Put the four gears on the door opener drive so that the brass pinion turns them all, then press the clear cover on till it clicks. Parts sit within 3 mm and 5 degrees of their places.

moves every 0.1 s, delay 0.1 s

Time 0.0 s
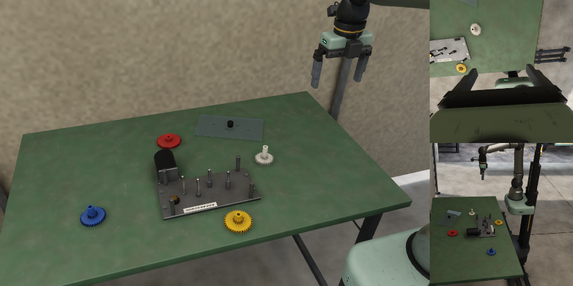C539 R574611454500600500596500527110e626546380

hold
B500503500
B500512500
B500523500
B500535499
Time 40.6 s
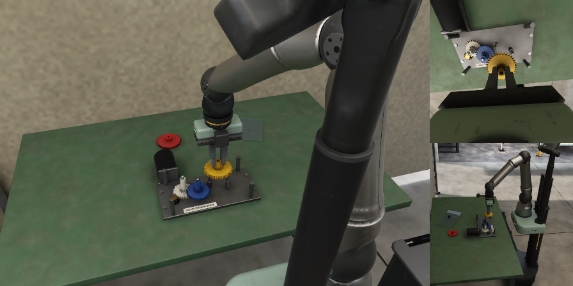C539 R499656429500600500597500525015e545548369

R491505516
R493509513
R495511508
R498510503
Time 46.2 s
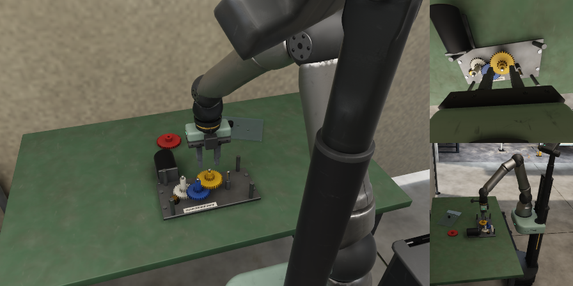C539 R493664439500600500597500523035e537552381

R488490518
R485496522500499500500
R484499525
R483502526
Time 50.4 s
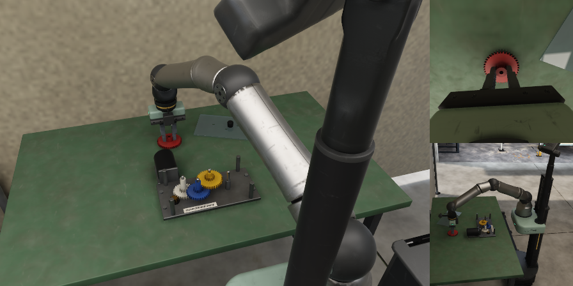C539 R459685492500600501596500527023e510597423

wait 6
R500495500
R499488500
R499483500
R500481500
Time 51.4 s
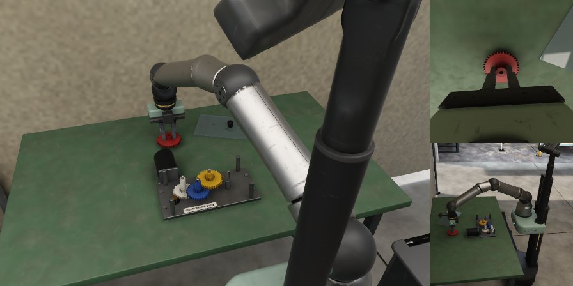C539 R459682492499600501596500527023e510595422

R500479500
R500477500
R500475498
R502473496
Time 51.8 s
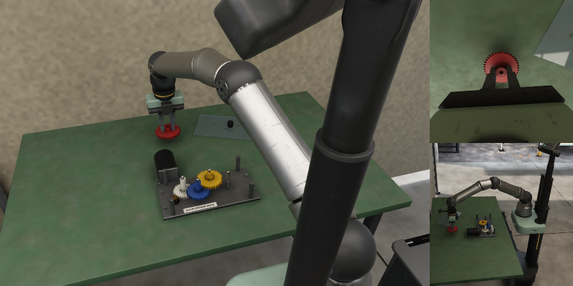C539 R459672492499600501596500527023e511592420

R506473493500499500500
R511475489
R515480482500499499500
R519486476
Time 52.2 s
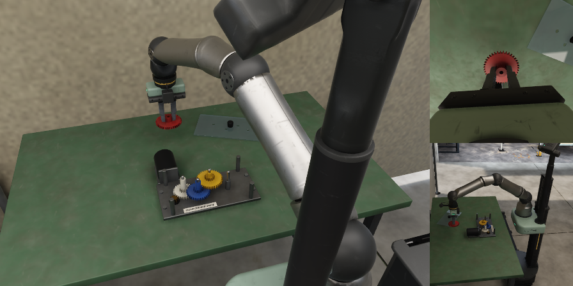C539 R461662489499600501596500528023e514585417

R522492473499499500500
R524496472499499500500
R524498472
R524499472500499500500
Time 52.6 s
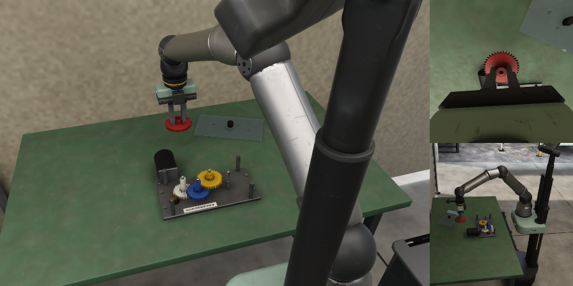C539 R471658478500600501596500529023e521572408

R524500472
R524500471499499499500
R523499471
R522499472500499500500
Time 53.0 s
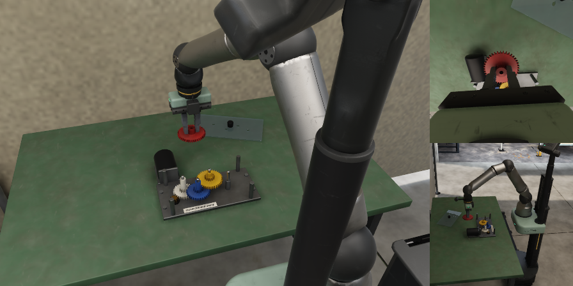C539 R482658465500600501595500531023e529562398

R522500473500499500500
R523500473499499500500
R522500475499499500500
R520500476
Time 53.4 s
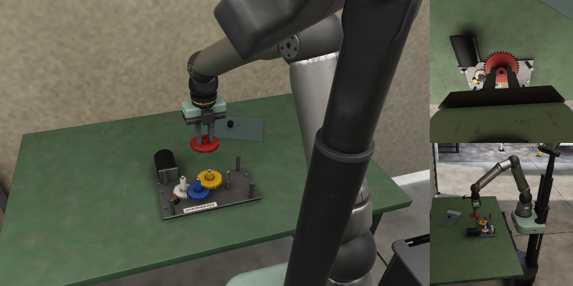C539 R492658453500600501595500532023e536555387

R518501477500499499500
R517500478
R516500479
R515501481
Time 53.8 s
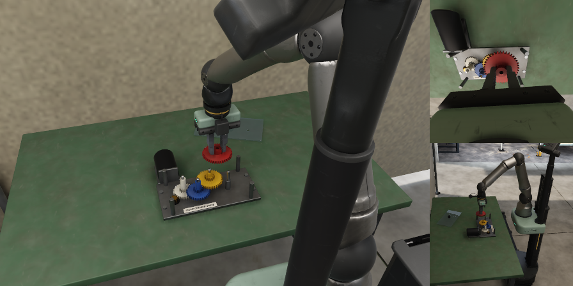C539 R500658442500600501594500533023e542551378

R513505485
R509509489
R505511494
R503511496
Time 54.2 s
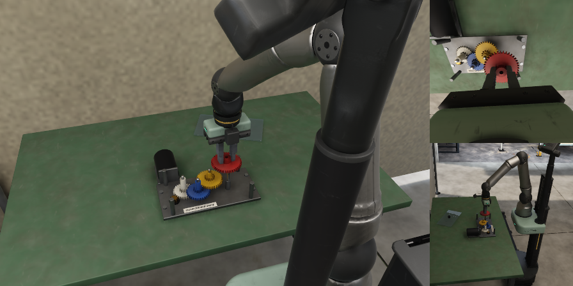C539 R506660435500600501594500533023e545549373

R501507498
hold
R500500500500499500500
hold
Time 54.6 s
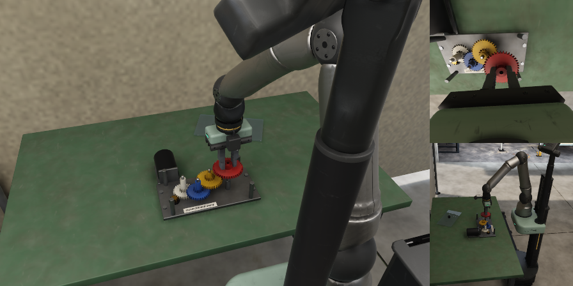C539 R506663434500600500594499533023e545549374

hold
hold
R501501501
R502502502
R501502502
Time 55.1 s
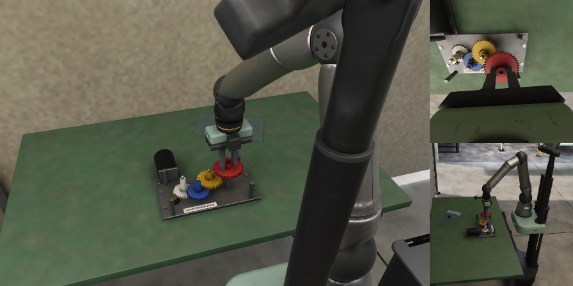C539 R507664435500600500594499534023e545549374

R500502501
R500503500
R500504500
R500503500
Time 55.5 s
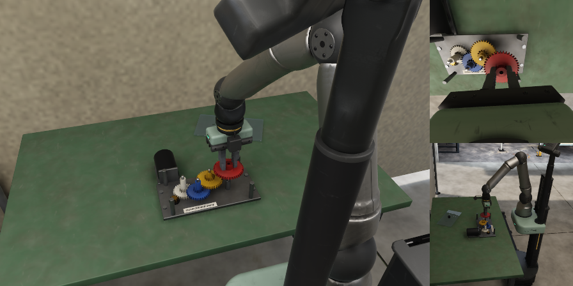C539 R507665435500600501594499534023e544550375

R500503500
R500504500
R500505501
R500506501
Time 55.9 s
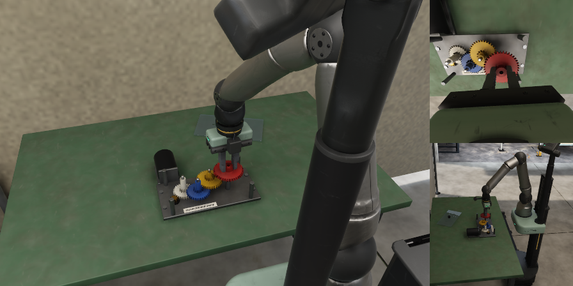C539 R507666435500600500594500534023e544550376

R500505501
R500504501
R500505502
R500506501
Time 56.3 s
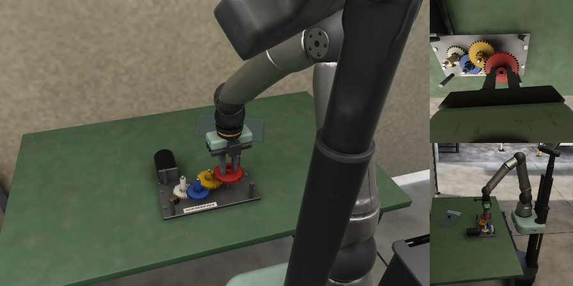C539 R507669435500600500594500534023e543550378

R500505501
R500505501
R500505501
R500505501
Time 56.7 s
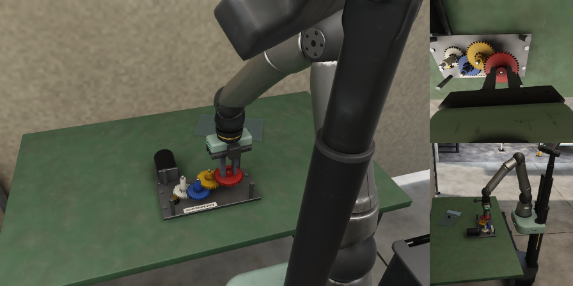C539 R507671435500600500594500534023e542551379

R500505501
R500505501
R500505501
R500505501
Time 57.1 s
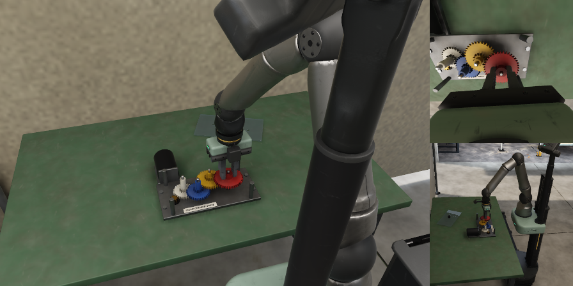C539 R507674435500600500594500534023e541552381

R500506501
R500506501
R500500501
hold
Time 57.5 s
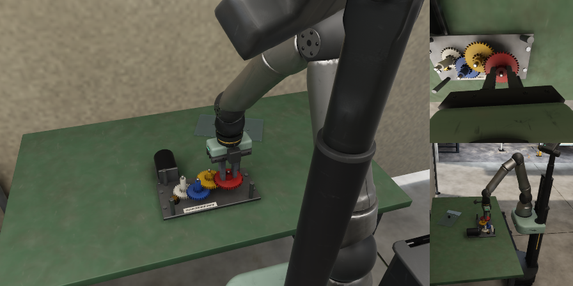C539 R507674435500600500594500534023e541552381

hold
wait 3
R500500501500500500517
hold
hold
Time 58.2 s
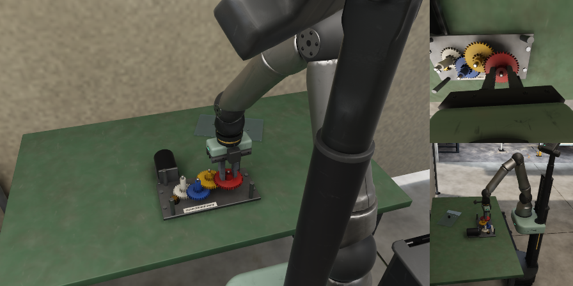C539 R507674435500600500594500534039e541552381

hold
R500500500
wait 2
R500495500
R500490500
R500487500
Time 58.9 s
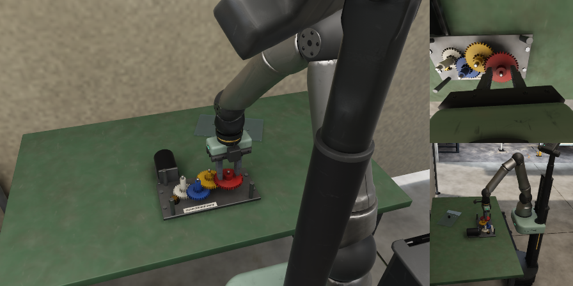C539 R507672435500600500594500534040e541551381

R499486500500498500500
R500485501500495500500
R501484503500491500500
R500483506500489500500
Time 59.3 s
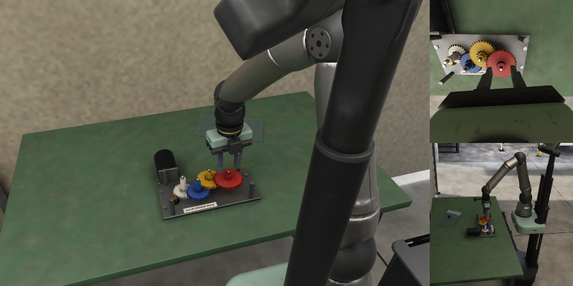C539 R507665436500600501591500541040e544550376

R500484509500488500500
R501489516500487500500
R502494521500486500500
R502498524500485500500
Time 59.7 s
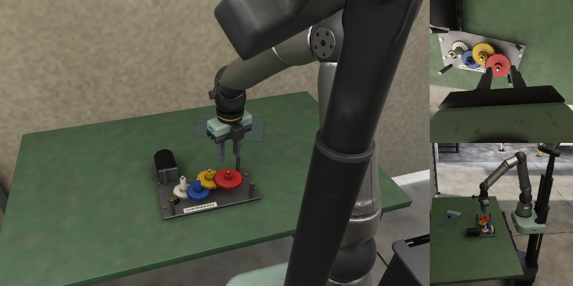C539 R507660441500600501582500557040e545550376

R502500525500485500500
R501501526500484500500
R501502527500484500500
R501501529500484500500
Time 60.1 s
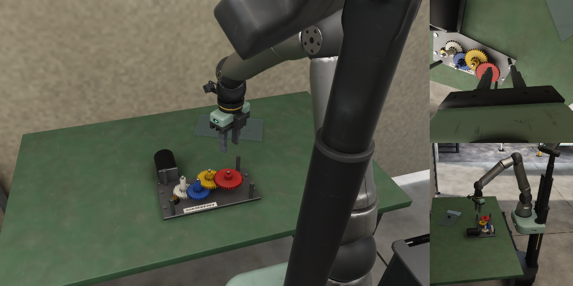C539 R508660452500600500566500575040e543552384

R502501531500483500500
R502502531501482500500
R502502530501482500500
R502502529500483500500
